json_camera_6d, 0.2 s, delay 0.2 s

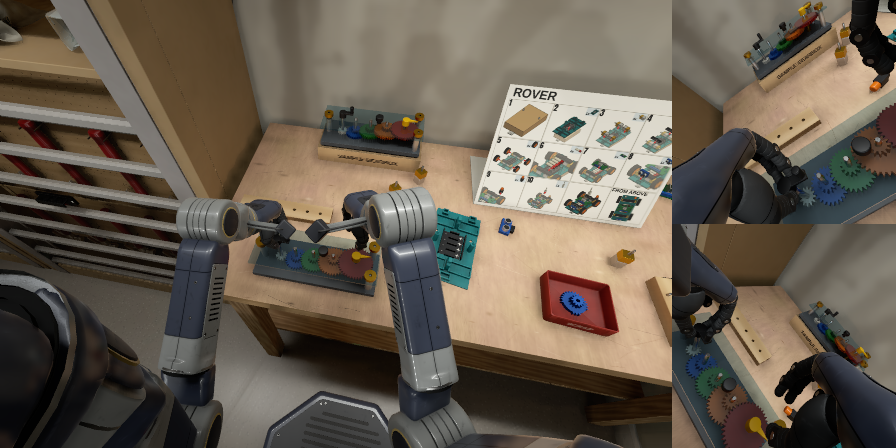R 40 22 619, 0 57 82, -22 -80 56, 29, tips 15 25 124, 24 69 125, 6 69 125, -10 40 66, -21 39 60. L -128 33 688, 8 61 79, -21 79 -58, 11, tips 15 -34 124, 23 -59 125, 6 -62 125, -10 -43 56, -22 -42 50. Base. Head 12 55. Camera 685, 0 -57 -82
{"right": {"position": [0.040, 0.022, 0.619], "rotation": [-0.975, 0.183, -0.128, -0.224, -0.800, 0.557], "gripper": 0.029, "thumb": [0.015, 0.025, 0.124], "index": [0.024, 0.069, 0.125], "middle": [0.006, 0.069, 0.125], "ring": [-0.010, 0.040, 0.066], "little": [-0.021, 0.039, 0.060]}, "left": {"position": [-0.128, 0.033, 0.688], "rotation": [0.975, 0.115, -0.192, -0.207, 0.787, -0.581], "gripper": 0.011, "thumb": [0.015, -0.034, 0.124], "index": [0.023, -0.059, 0.125], "middle": [0.006, -0.062, 0.125], "ring": [-0.010, -0.043, 0.056], "little": [-0.022, -0.042, 0.050]}, "base": [0.000, 0.000, 0.000], "head": [0.209, 0.961]}

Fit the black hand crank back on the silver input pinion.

{"right": {"position": [0.040, 0.022, 0.619], "rotation": [-0.975, 0.184, -0.128, -0.224, -0.799, 0.557], "gripper": 0.029, "thumb": [0.015, 0.024, 0.124], "index": [0.023, 0.069, 0.125], "middle": [0.006, 0.069, 0.125], "ring": [-0.010, 0.040, 0.066], "little": [-0.022, 0.039, 0.060]}, "left": {"position": [-0.129, 0.034, 0.689], "rotation": [0.975, 0.115, -0.192, -0.207, 0.787, -0.581], "gripper": 0.000, "thumb": [0.015, -0.048, 0.119], "index": [0.022, -0.053, 0.123], "middle": [0.006, -0.055, 0.122], "ring": [-0.010, -0.043, 0.056], "little": [-0.021, -0.042, 0.051]}, "base": [0.000, 0.000, 0.000], "head": [0.208, 0.959]}
